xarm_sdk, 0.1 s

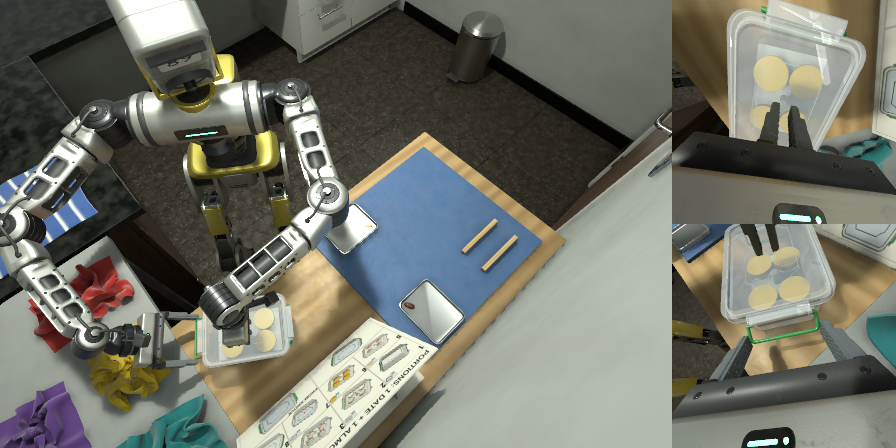R 526 -98 57, 0 76 -65, 100 0 0, 95. L 524 40 91, 0 0 -100, 100 0 0, 13. Base. Camera 725 230 960, -45 6 -89, 15 99 -1
right.set_servo_cartesian([525.9, -98.1, 56.8, -180.0, -49.8, 90.2])
right.set_gripper_position(735)
left.set_servo_cartesian([524.3, 39.5, 91.1, 179.8, 0.1, 90.3])
left.set_gripper_position(104)
base.move(0.0, 0.0, 0.0)

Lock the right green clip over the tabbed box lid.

right.set_servo_cartesian([526.8, -98.5, 63.8, -180.0, -50.1, 90.2])
right.set_gripper_position(714)
left.set_servo_cartesian([523.8, 41.2, 84.9, 180.1, -0.1, 90.3])
left.set_gripper_position(105)
base.move(-0.1, 0.1, 0.0)
